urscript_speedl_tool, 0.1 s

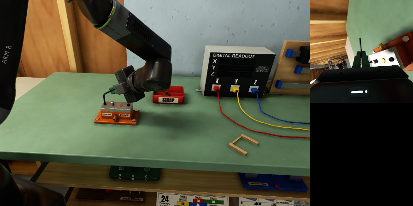R -140 317 655, -68 47 56, 39 88 -27, 4. Camera 415, 1 49 87, 100 -2 0

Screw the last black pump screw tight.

speedl(in_tool([0.000, 0.003, 0.003, 0.00, 0.00, 0.00]), a=5)
rq_move(255)
